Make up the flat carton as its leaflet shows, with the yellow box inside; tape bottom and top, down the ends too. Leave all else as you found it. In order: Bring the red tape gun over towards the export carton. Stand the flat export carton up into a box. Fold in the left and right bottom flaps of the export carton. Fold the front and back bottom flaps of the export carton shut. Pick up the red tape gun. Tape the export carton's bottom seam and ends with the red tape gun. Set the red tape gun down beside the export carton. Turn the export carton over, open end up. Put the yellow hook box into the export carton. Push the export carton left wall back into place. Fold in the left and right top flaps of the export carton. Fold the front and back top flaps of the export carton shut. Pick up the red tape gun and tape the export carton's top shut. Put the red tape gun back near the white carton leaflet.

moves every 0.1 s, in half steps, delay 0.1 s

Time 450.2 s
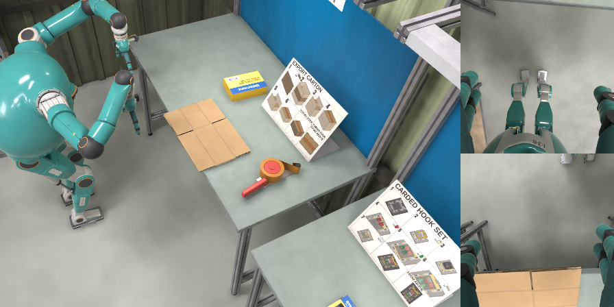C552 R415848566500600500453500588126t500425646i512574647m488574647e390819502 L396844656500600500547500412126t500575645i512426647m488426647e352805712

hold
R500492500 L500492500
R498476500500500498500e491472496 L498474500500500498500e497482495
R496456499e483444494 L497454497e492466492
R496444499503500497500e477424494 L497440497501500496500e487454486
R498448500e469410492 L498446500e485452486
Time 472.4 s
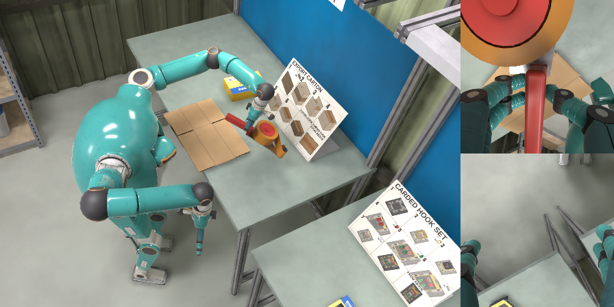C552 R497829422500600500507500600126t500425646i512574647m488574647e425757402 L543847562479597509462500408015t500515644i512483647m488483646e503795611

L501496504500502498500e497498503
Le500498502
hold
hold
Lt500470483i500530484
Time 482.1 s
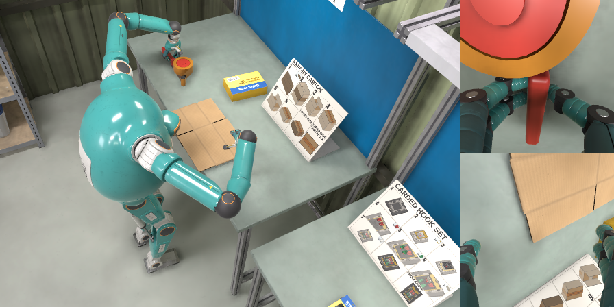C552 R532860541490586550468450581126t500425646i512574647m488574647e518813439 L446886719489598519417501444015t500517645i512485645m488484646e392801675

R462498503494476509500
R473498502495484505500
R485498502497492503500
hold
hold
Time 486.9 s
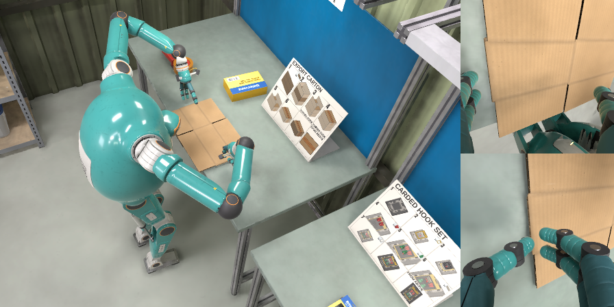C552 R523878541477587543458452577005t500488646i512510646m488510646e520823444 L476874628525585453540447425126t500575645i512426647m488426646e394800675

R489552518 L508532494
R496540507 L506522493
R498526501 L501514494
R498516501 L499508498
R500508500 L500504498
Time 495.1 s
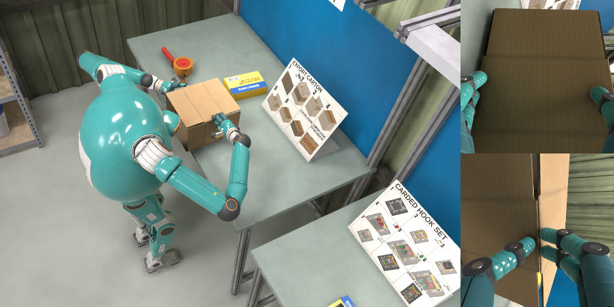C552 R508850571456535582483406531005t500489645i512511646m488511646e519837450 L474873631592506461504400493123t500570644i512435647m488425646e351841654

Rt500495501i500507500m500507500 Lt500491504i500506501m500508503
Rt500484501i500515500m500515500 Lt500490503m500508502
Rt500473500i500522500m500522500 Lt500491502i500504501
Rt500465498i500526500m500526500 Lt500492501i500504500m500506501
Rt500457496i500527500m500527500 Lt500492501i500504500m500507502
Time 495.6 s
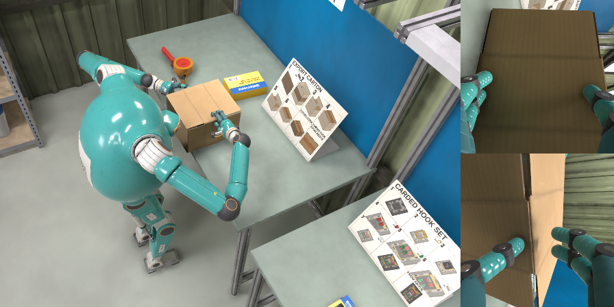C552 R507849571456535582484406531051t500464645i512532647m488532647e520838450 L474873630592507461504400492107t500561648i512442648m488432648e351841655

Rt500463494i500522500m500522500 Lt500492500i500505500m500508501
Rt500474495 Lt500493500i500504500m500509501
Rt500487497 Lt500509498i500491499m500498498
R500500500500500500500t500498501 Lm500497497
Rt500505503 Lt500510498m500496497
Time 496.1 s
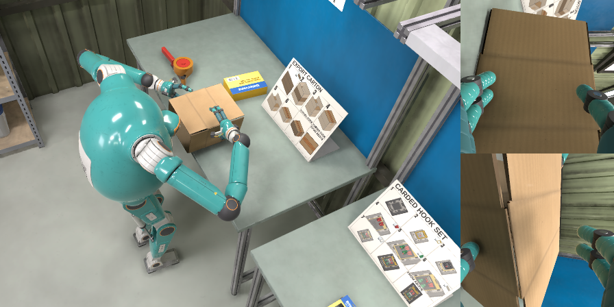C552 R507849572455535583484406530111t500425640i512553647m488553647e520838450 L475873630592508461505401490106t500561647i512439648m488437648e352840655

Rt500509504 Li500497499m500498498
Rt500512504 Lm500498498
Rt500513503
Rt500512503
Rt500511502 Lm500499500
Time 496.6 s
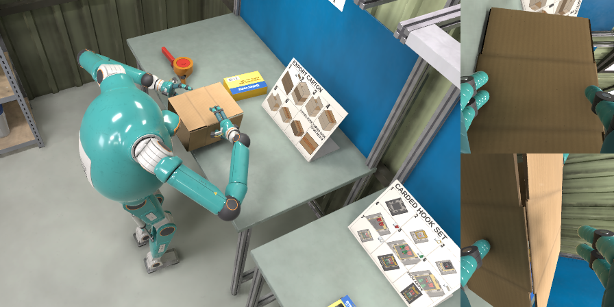C552 R507849571455535582484406531096t500440645i512553647m488553647e520838450 L475873630592509461505401490111t500565646i512437647m488436645e352840655

Rt500508501
Rt500506501 Lm500499501
R500500502 L500504500
R500500502502500500500
L502504500498500500500
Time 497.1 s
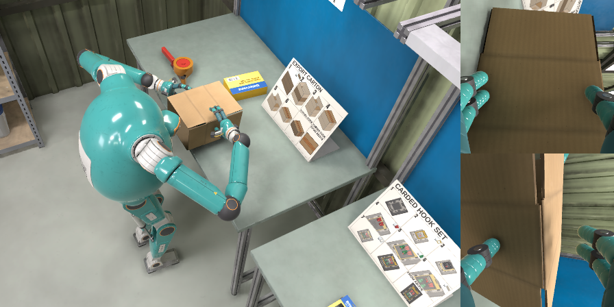C552 R507849572455535582484406530089t500448646i512553647m488553647e520838450 L474874630592509461505401490112t500565646i512436647m488436646e352840655

Rt500501500
Rt500500499 L502500499m500500501
hold
R500502502502504500500t500499500
R498506500504510499500t500499500
R497512497507516498500t500499500 L500498498497500497500
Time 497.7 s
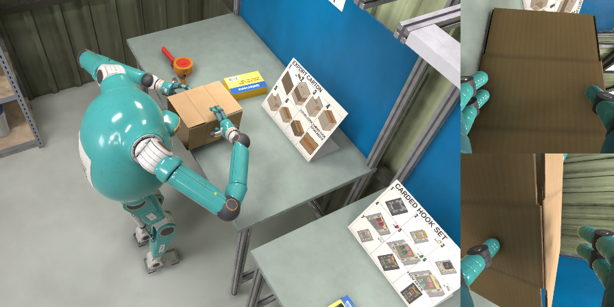C552 R507849572456534583484406530089t500447645i512553647m488553647e519838450 L475874630591509461505401490112t500565646i512436647m488436647e352840655

R497518495511524499500t500499500 L501498496495500497500
R497520495513530499500 L503498497m500501500
R497520495513532497500 L503498497495500497500m500502500
R499518496513530497500 L503496497
R497514497511522499500e486502482 L501496496496500499500
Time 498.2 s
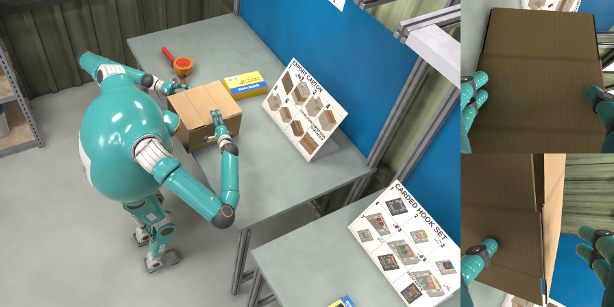C552 R507854571478527594488404524091t500445645i512553647m488553647e514838441 L475873630592506460504400493113t500565646i512436647m488434646e352842655

R492512498511518499500 L503496497496500499500m500504501
R496510501509516498500 L503498497497500497500m500505501
R499506504504510499500 L503500495m500506501
R500504506502506500500 L503498495
R498502508 L504498493m500507502
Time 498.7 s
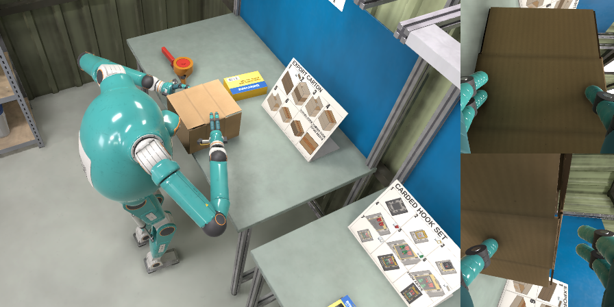C552 R507856570494519598489402519092t500445645i512553647m488553647e506848438 L475873629592504460503400495113t500565646i512436647m488434646e352843654

Rt500500501
Lm500507502
Rt500501501 Lm500508502
Lt500499500
Lm500509502
R500498508503500505500 L503490495496502501500
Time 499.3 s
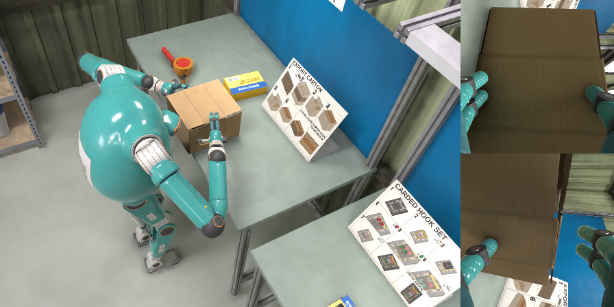C552 R507856570495520598489402519092t500445646i512553647m488553647e506849439 L475873629592505461503400495113t500566645i512436647m488434646e352843654

R503486511501500511500t500501501 L505478495495502505500m500509502
R507472514500500516500 L507464498491500510500m500509502
R511458515499500522500t500504501e529476517 L506452501488500516500t500497501m500509502
R517452516497500528500t500507500e534468521 L507446504486500523500m500510502
R524454520496500534500 L509448506485500529500
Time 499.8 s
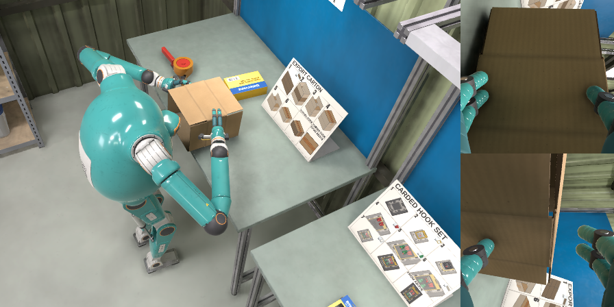C552 R509851572494522597499402522096t500441646i512553647m488553647e510846441 L476867630591510460511401501114t500566645i512436647m488435646e353834658

R527456523494502542500t500508500 L508450508482500533500
R528460528491504545500 L508452510479500536500
R524468527491504543500t500506501 L510458511479500536500t500497501
R521480524492504539500t500506501 L510466509480500532500
R519488523493506537500 L509472506481502528500
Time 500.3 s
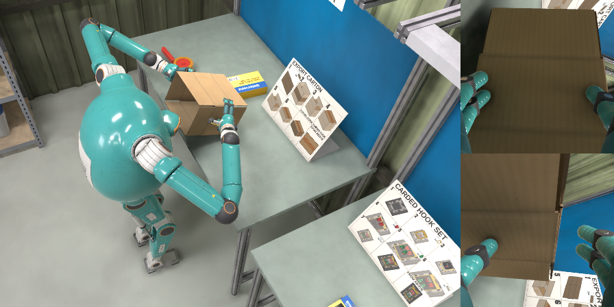C552 R516840577488528595533411530091t500445645i512553647m488553647e518838448 L477855634585531457542411517112t500566645i512436647m488437647e362801666

R519490523493506537500 L507476504480502530500t500497500
R520492526490506539500t500504501 L509476504480502532500
R520496528490506541500 L511478507481500534500t500496500m500507502
R519506530487504544500t500503501 L513484507478500540500
R519516531482504547500t500502501 L514492510477500544500
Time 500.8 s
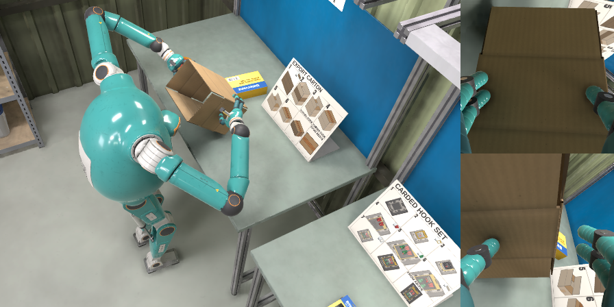C552 R523839582480534592565434538089t500447646i512553647m488553647e524837458 L479849638571549449568435532112t500565645i512436647m488436647e372787666

R519522531480504547500 L516498510477502544500t500497501
R517528531479502544500 L516502510475500541500
R514536528479500542500t500501500 L515512508476498539500
R510542525482500541500 L513522505478494538500t500498501m500509502
R506550524482498539500 L511530505479492536500e579472491
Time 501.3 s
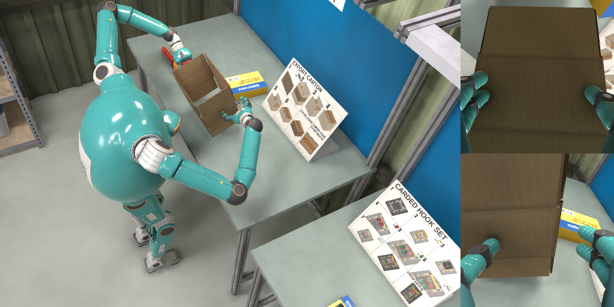C552 R528846588467542585583470547089t500447646i512553647m488553647e527838468 L481850642551560438586471542111t500564645i512436647m488436647e386780667

R504552524484496533500t500500501 L507532504480490530500t500498501e570482491
R501544523488496524500t500500501 L506528501486484521500
R495530519492492515500 L503524497490478514500
R489520518498488508500t500501500 L500518492494472507500
R489510520501486504500 L500512490498466501500
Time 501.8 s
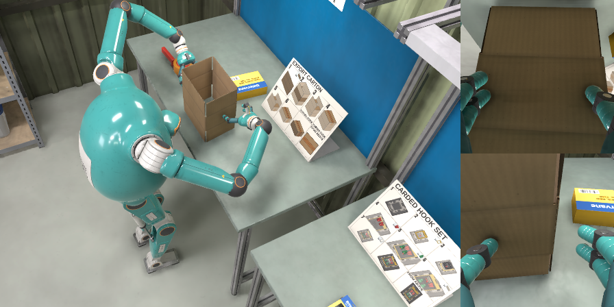C552 R529859592450543575583499556091t500445646i512553647m488553647e527842482 L481859644545562435582500557111t500565646i512436647m488438647e397777666

R489506520500482502500 L499506487500460500500m500505501
R486504521500480500500 L499504487500454500500m500503501
R488500522502480499500t500503500 L499500487502452499500
R489498520502480499500 L497500489500456498500m500499500
R490496514502484500500t500503500 L499498489500466500500t500502500m500497500
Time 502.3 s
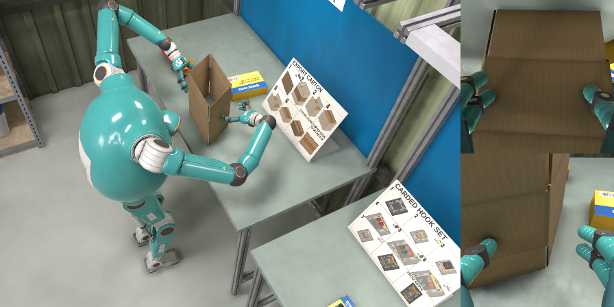C552 R527861596436542564571500570091t500445645i512553647m488553647e528841495 L481860642566562457554500584106t500563646i512436647m488443648e381780666

R493496511502490500500 L500498492500476500500t500502499m500495499
L501498496500486500500m500494499
L502500500500496500500m500494499
R496496499500502500500 L501500502500506500500m500495499
R500498494500508500500 L501500504500518500500m500496499
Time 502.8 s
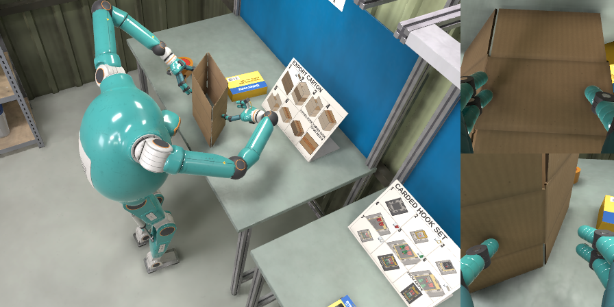C552 R526860598433542560567500575090t500447645i512553647m488553647e528840498 L481860642571561466542501591110t500564645i512436647m488438647e379780666

R505498487502518500500t500500501 L502500507500534500500m500497499
R508500483502524500500e503510439 L506500510500548500500
R509500482500528502500t500499500 L508500510500554500500e579482499
R509502482500528502500 L508500508500552500500
R509496480500524500500 L508496508500548498500
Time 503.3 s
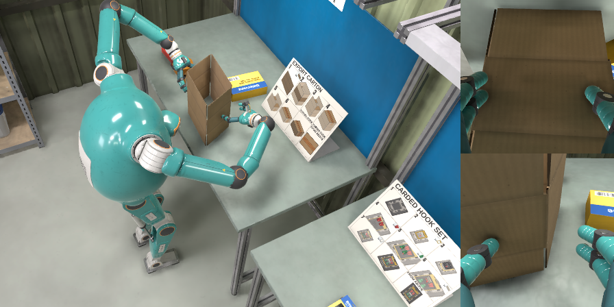C552 R528860594446542572580500560090t500446646i512553647m488553647e527842483 L481860643553562442574501567112t500565645i512436647m488434646e395778666

R508498475500520500500t500499500 L503500513500540500500m500501500
R513496462500514500500 L491498529500526500500
R522496454500508500500 L480496540500516500500m500502500
R522494460 L480496538500508500500
R515498471 L486498530500504500500
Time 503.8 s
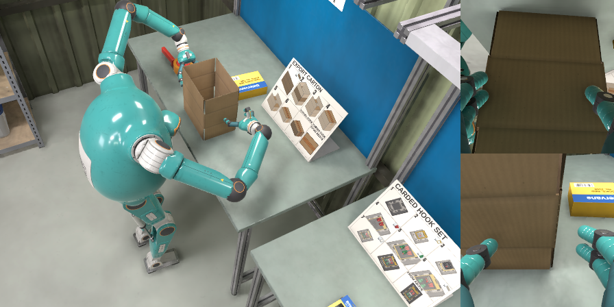C552 R533859585456542579588500548091t500445646i512553647m488553647e526842471 L479859650535561429590500544112t500565645i512436647m488436646e404779666

R510500486 L492498517
R503500497 L499500506
hold
L500500500
R499498498500500498500t500496500i500504500m500504500 L500496500t500496500i500503499m500505500
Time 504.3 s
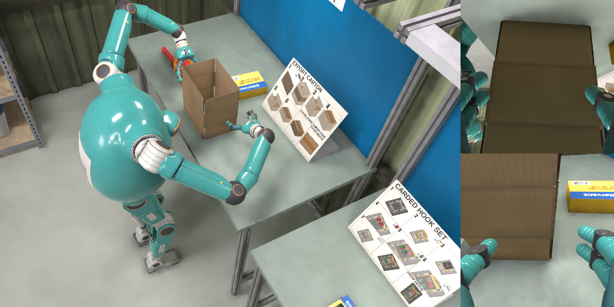C552 R534859582456542579588500548091t500445646i512553647m488553647e526842470 L477859653534561429590500543111t500565645i512436647m488436646e404779666

R493482488503492488500i500505500m500505500 L501486504494500499500t500488500i500511499m500513500
R484460473504480474500t500496500 L502472509491500496500i500512500m500513500
R475436459506468458500 L505456514485498492500t500492500i500512500m500511500
R467422451509460447500 L506442516480498491500t500495500i500506500
R466418453509456440500e514436479 L504438517480498491500t500496500i500504500e505496497
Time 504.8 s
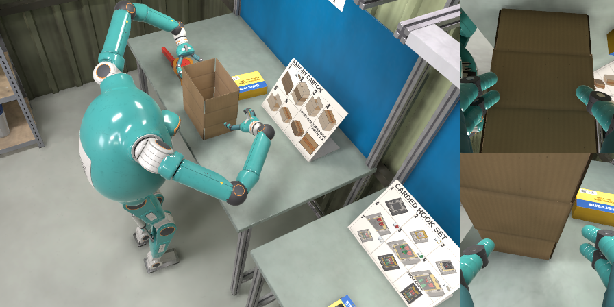C552 R531851577454548575578482560100t500441646i512558647m488558647e527836466 L478853655537555425590500544087t500553645i512449646m488450646e403780666

R467418467509452438500e517432496 L504438516483498492500t500502501i500504501m500504501
R464422503510448434500 L506440510t500489501i500513500m500513500
R460430544509444430500 L503446503500500500500t500498500i500501500m500501500
R460434568510442428500 L502448500506500501500t500487499i500507500m500506500
R461440575509444432500 L500450500505500503500t500502499i500494500m500494500
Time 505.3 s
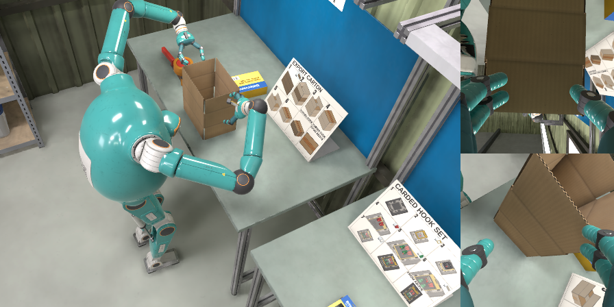C552 R521830573459569559520443580101t500440646i512558647m488558647e532819472 L479836658540545420589500545070t500546646i512459647m488459647e401777665

R468452562508456444500 L500458498505500503500
R479464542506468458500 L500470498505500503500
R491482520503484478500 L500484498
R499494506
R500500500500500500500 Lm500499500
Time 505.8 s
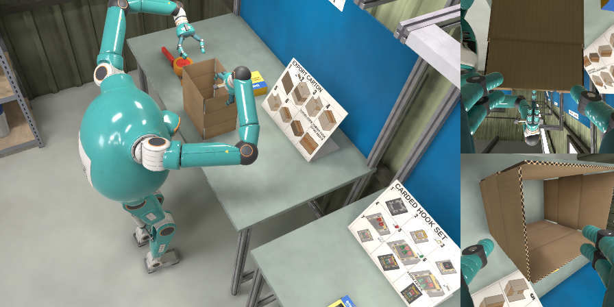C552 R514819587474582551463443573101t500440646i512558647m488558647e535807492 L479826658539550423589500545077t500548645i512453647m488454647e398773664

hold
hold
R500504502 L503506495
R499510506 L505512489
R496516509 L508520485
R495518513 L509524482
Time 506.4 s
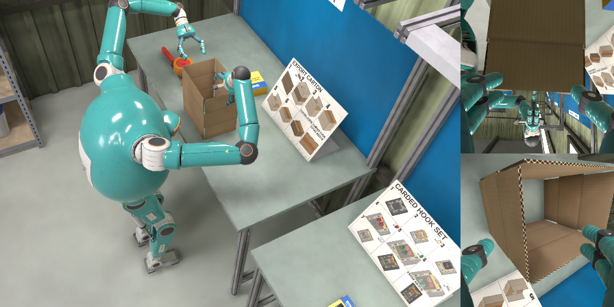C552 R514820588474582551463443573101t500440646i512558647m488558647e535808493 L480828656539550423589500545077t500548645i512453647m488453647e398773664

R492518517 L510524478
R491514518 L512520476
R487508526 L515512471502500500500
R482502533497500497500 L519504464506500501500
R477504542493500496500 L523500456511500505500
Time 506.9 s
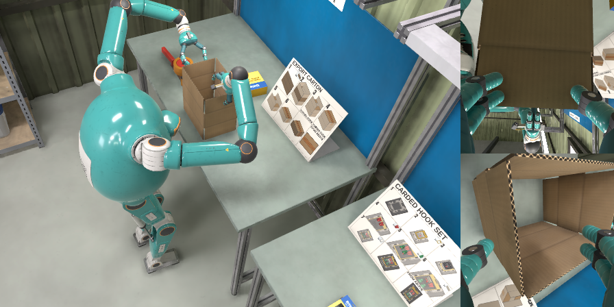C552 R511824594474582551463443573101t500440646i512558647m488558647e534808499 L484833649539551423589500545078t500548645i512453647m488453647e400773663

R475508550489500495500 L524500452515500508500
R475518551487500493500t500501500 L524504452518500509500
R475526550487500493500t500503500 L522510454520500509500e515476483
R477534544485500492500t500505501 L519516457518500511500e515484487
R480538540483500492500t500506501 L518520461518500511500m500501500e519490490
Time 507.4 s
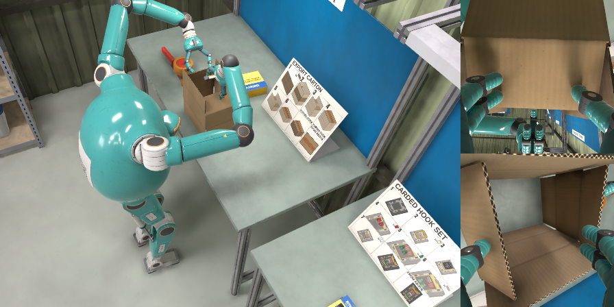C552 R506827605479589542460453579104t500437645i512558647m488558647e531804513 L489834638535564431589500545078t500548645i512453647m488452646e403767660

R483542537480500489500t500507501e475484560 L516522469517500508500e518494492
R486542532478500488500t500508502e469482560 L512522476515500506500e516496494
R489540526476500488500t500509502e465484559 L509518482511500505500e511498497
R491542520472500487500 L505518487507498504500e510504500
R492536515473500485500t500508501 L503510495504498501500e501504502
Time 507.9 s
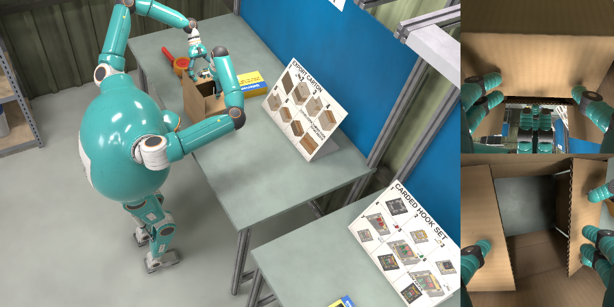C552 R502838613489597521456476587102t500439645i512558647m488558647e523799529 L492839631529575441590500544078t500548645i512453646m488453646e408765658

R493530511475500486500 L502498500e494508507
R496522507482500489500 L496476509e484504506
R497520503489500495500t500503500 L491452518502498500500e474498504
R500516500495500497500 L490436522503500503500
R500516500t500502500 L490434524505500505500
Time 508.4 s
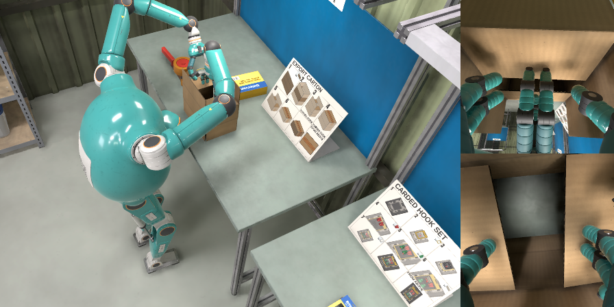C552 R501844615500600501455499589098t500444646i512558647m488558647e514797542 L492835633528577443589500545078t500548645i512453647m488453646e405765658

Rt500501500 L497440520510500511500
Rt500500501 L503450513515500516500e522478477
Rt500499501 L504464507513502515500e527484482
Rt500499500 L503474505509500513500e517492488
Rt500498500 L501486504e508494494
